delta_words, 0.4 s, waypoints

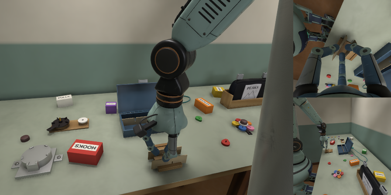R 58 328 344, 0 100 0, -27 0 96, 18, tips 0 -17 146, 15 9 147, -15 9 146. Base. Camera 386, 2 44 90, 100 -4 0

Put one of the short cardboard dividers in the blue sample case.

R left 2 down 30 away 2 tipnear 1 open 1t500500501i500500500m500500500
